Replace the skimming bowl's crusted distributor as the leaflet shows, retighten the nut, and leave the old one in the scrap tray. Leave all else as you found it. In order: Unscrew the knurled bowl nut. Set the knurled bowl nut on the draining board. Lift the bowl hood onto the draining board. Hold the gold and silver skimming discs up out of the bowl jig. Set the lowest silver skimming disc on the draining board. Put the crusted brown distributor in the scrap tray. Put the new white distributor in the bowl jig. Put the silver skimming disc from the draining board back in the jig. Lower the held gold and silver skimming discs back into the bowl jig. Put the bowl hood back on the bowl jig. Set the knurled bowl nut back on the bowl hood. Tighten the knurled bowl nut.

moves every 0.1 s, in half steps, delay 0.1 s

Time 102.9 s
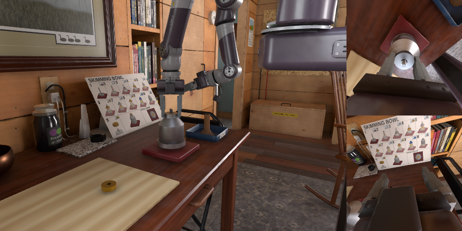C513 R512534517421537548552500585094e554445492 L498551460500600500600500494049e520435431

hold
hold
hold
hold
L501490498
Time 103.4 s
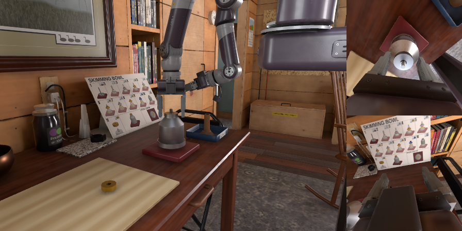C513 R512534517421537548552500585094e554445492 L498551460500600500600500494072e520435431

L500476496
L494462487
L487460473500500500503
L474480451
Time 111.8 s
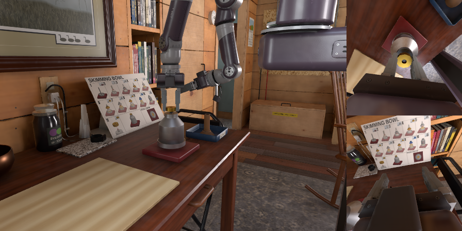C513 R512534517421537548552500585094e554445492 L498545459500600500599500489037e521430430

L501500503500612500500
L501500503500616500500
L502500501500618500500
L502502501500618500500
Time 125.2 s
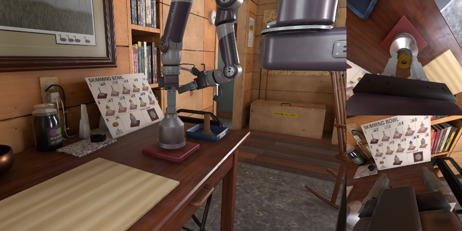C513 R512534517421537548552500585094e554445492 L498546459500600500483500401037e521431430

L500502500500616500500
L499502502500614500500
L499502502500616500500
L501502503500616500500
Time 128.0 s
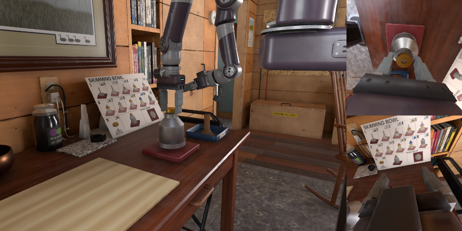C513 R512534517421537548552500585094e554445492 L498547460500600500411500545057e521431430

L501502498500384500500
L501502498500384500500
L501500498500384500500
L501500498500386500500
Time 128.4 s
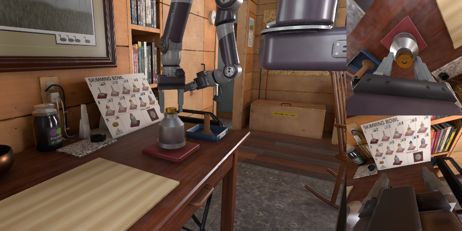C513 R512534517421537548552500585094e554445492 L498547459500600500407500463057e521432430

L501500498500386500500
L501502498500384500500
L501502498500384500500
L501502498502386501500
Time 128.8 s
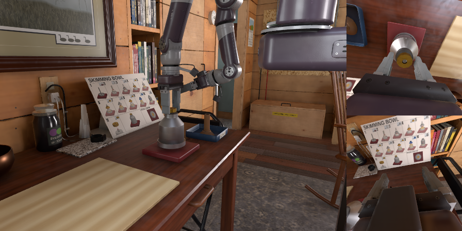C513 R512534517421537548552500585094e554445492 L498547459500600499464500407057e521432430

L503502499502384501500
L503500499500384500500
L501500498500384500500
L501500498500386500500
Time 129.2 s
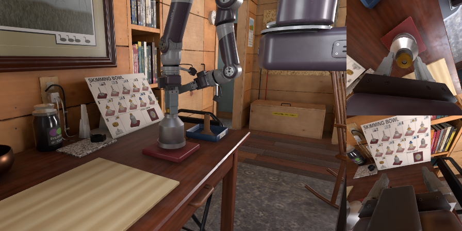C513 R512534517421537548552500585094e554445492 L498546460500600500545500411057e521431430

L501502498500384500500
L501502498500384500500
L503502499500384500500
L503500499500410500500
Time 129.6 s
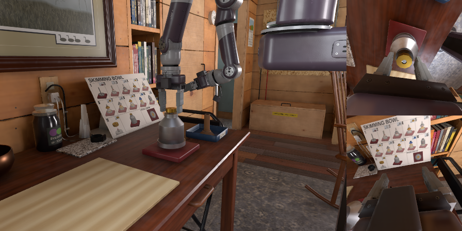C513 R512534517421537548552500585094e554445492 L498547459500600500597499474057e521432430

L501500498500454500500
hold
hold
L503502499501500503469
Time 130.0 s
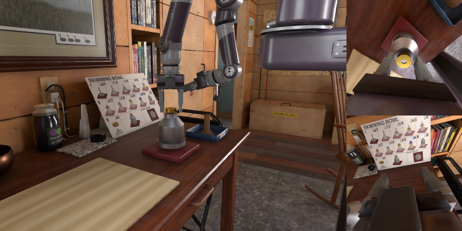C513 R512534517421537548552500585094e554445492 L498546459501600500600499494057e521431430

hold
L501500498500500500500
hold
L503500497500526500500
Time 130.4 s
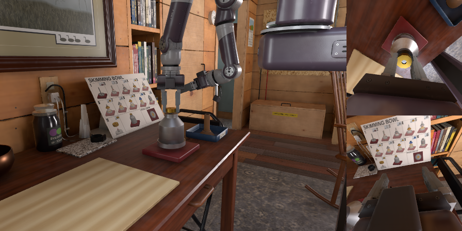C513 R512534517421537548552500585094e554445492 L498546460500600500600500495037e521431430

L503500497500570500500
L501500496500602500500
L501502496500614500500
L501502498500616500500
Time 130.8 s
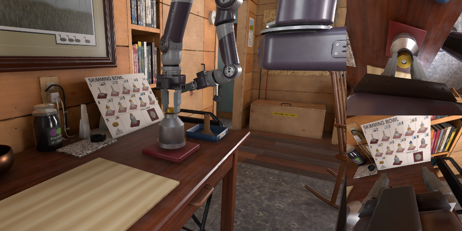C513 R512534517421537548552500585094e554445492 L498547460500600500577500437037e521431430

L501502498500616500500
L501502498500616500500
L501502498500616500500
L498502499500616500500
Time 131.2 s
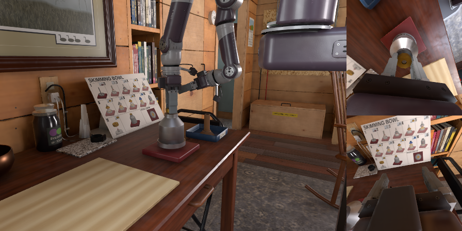C513 R512534517421537548552500585094e554445492 L498547459500600500504500400037e521431430

L498502499500616500500
L498502499500616500500
L499502502500614500500
L499502502499616502500
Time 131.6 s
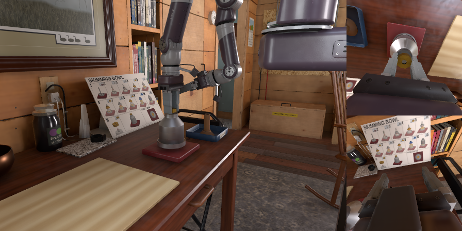C513 R512534517421537548552500585094e554445492 L498547459500600500429500430037e521432430

L499502502500616500500
L499502502500616500500
L501502503500616500500
L501502503502616501500
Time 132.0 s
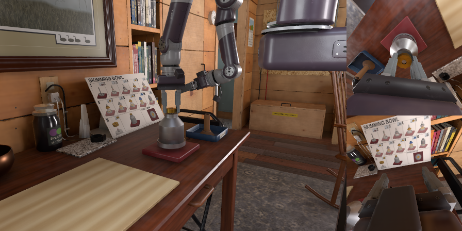C513 R512534517421537548552500585094e554445492 L498547459500600500400500506037e521432430

L501502503502616501500
L503502503502616501500
L503502503502614501500
L503502503502614501500
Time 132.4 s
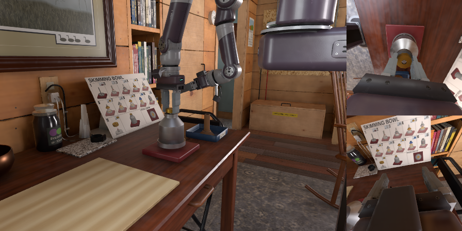C513 R512534517421537548552500585094e554445492 L497547459500600500437500578037e521432430

L506502502500618500500
L506502502500592500500
L506502502500546500500
hold
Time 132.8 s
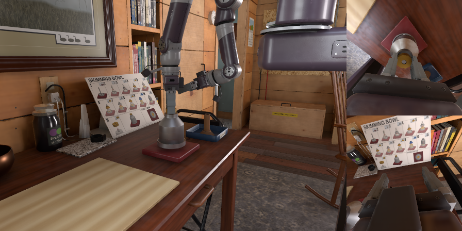C513 R512534517421537548552500585094e554445492 L497547459500600500494500600037e521432430

hold
L506502502500500500520
hold
hold
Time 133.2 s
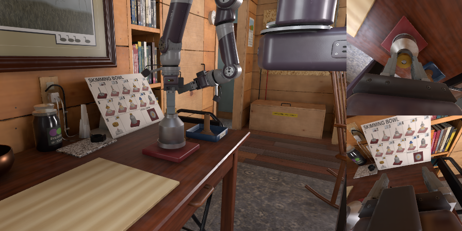C513 R512534517421537548552500585094e554445492 L498547460500600500496500600057e521432430

hold
L499502497502492501500
L500502496502452501500
L501500496500410500500
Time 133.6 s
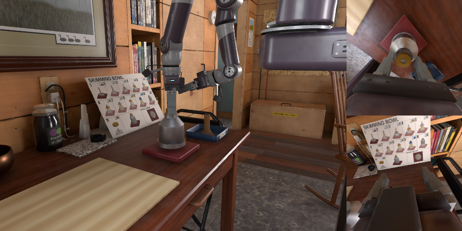C513 R512534517421537548552500585094e554445492 L498547460500600500482500598057e521432430

L503500499500388500500
L502500501500386500500
L501502498500384500500
L501502498500384500500
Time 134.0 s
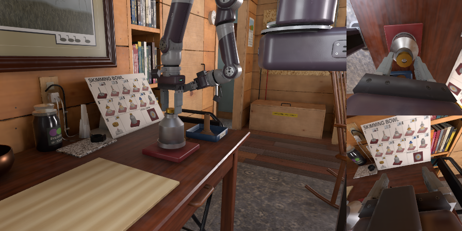C513 R512534517421537548552500585094e554445492 L498547460500600500416500554057e521432430

L501502498500384500500
L501500498500386500500
L501500498500386500500
L501502498502386501500
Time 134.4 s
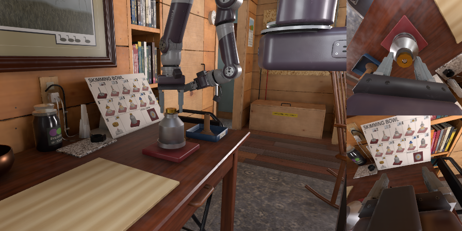C513 R512534517421537548552500585094e554445492 L498547459500600499403500474057e521432430

L501502498502384501500
L501500498500384500500
L501500498501384498500
L503502499500384500500
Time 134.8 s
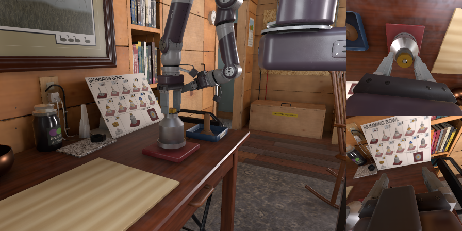C513 R512534517421537548552500585094e554445492 L498547460500600500455500411057e521432430

L501502498500384500500
L501502498500384500500
L501500498502384501500
L503500499502386501500
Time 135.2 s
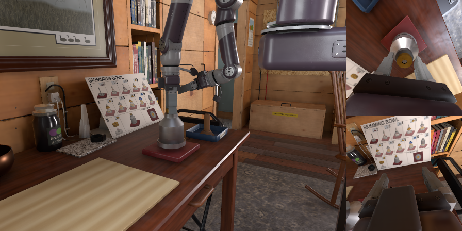C513 R512534517421537548552500585094e554445492 L498547460500600500536500407057e521432430

L503500499500384500500
L501502498500384500500
L501502498500384500500
L501502498500394500500
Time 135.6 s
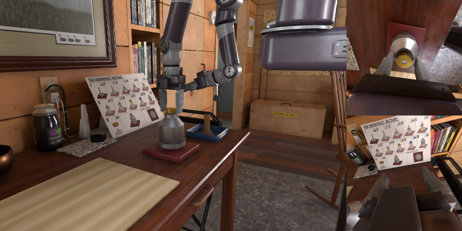C513 R512534517421537548552500585094e554445492 L498547460500600500594500465057e521432430

L501500498500432500500
hold
hold
L501502498500500500469
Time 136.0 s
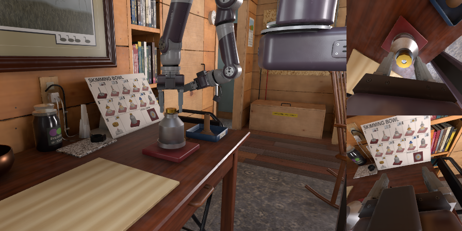C513 R512534517421537548552500585094e554445492 L498547460500600500600500494057e521432430

hold
hold
hold
L503502499502508501500
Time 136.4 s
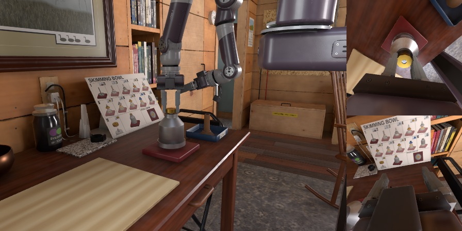C513 R512534517421537548552500585094e554445492 L498547460501600500600499495036e521432430

L503502499502548501500
L503502499500590500500
L503502499500610500500
L503502499500614500500
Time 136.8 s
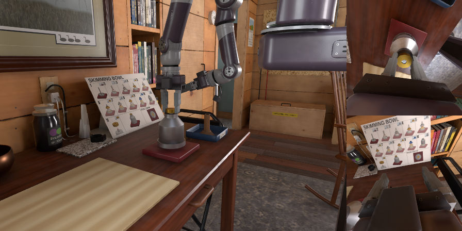C513 R512534517421537548552500585094e554445492 L498547459500600500583499444037e521432430

L501502498502614501500
L500502500502616501500
L500502500502616501500
L500502500502616501500
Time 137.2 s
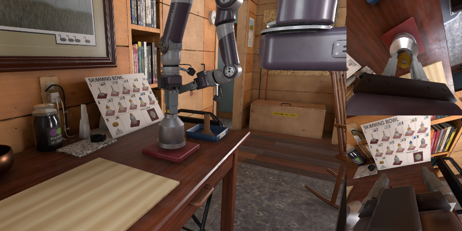C513 R512534517421537548552500585094e554445492 L498547459500600500515500401037e521432430

L500502500502616501500
L500502500500616500500
L499502502500616500500
L501502503500614500500
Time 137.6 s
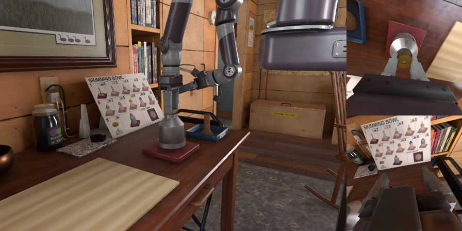C513 R512534517421537548552500585094e554445492 L498547459500600500436500423037e521432430

L501502503500616500500
L501502503500616500500
L501502503500616500500
L501502503500614500500
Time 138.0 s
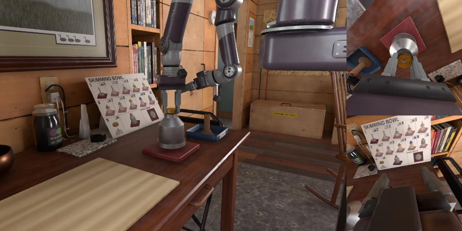C513 R512534517421537548552500585094e554445492 L498547459500600500400500496037e521432430

L501502503500616500500
L501502503500616500500
L503502503500616500500
L504502501500616500500
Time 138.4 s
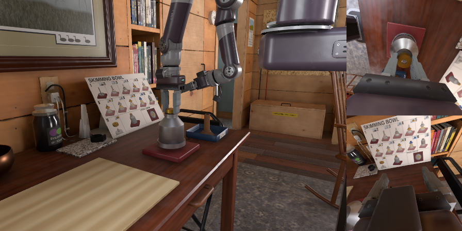C513 R512534517421537548552500585094e554445492 L497547459500600500430500571037e521432430

L504502501500616500500
L504502501500608500500
L504502501500568500500
L504502501500526500500
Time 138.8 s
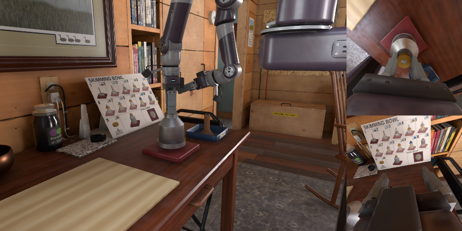C513 R512534517421537548552500585094e554445492 L497547459500600500493500600037e521432430

hold
hold
L504502501500500500520
hold
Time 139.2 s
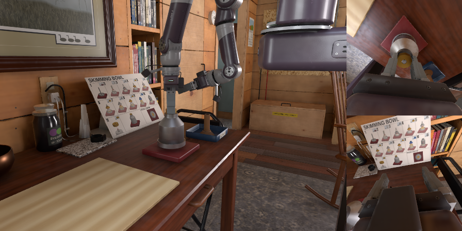C513 R512534517421537548552500585094e554445492 L497547459500600500496500600042e521432430

hold
hold
L501502496500492500500
L501502496500456500500
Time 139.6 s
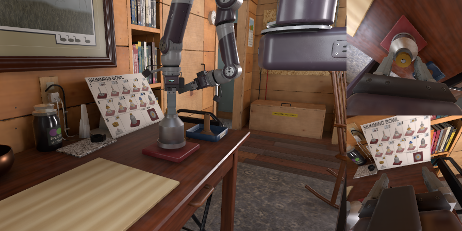C513 R512534517421537548552500585094e554445492 L498547460500600500494500600057e521432430

L501502498500416500500
L501502498500394500500
L501502498500392500500
L501500498500392500500
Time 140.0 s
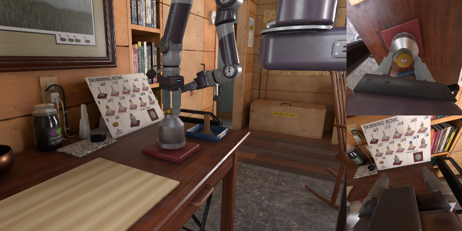C513 R512534517421537548552500585094e554445492 L498547460500600500432500574057e521432430

L501500498500392500500
L501500498500392500500
L503502499500392500500
L503502499500392500500
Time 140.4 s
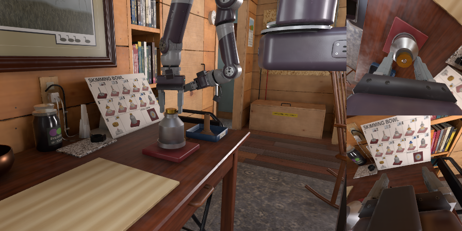C513 R512534517421537548552500585094e554445492 L498547460500600500400500504057e521432430

L501502498500392500500
L501500498500392500500
L501500498502398501500
L501500498502436501500
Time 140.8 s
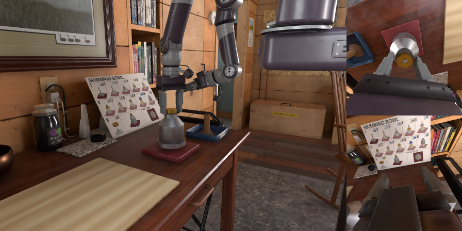C513 R512534517421537548552500585094e554445492 L498547460500600500425500434057e521432430

L501502498500476500500
hold
L503502499500500500469
hold
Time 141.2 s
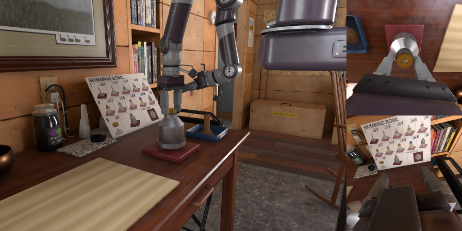C513 R512534517421537548552500585094e554445492 L498547460500600500433500426051e521432430

hold
hold
L502500501500508500500
L503500499500544500500
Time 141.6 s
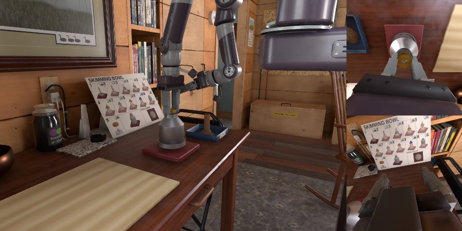C513 R512534517421537548552500585094e554445492 L498547459500600500432500427037e521432430

L503500499500586500500
L503502499500606500500
L503502499500610500500
L503502499500610500500
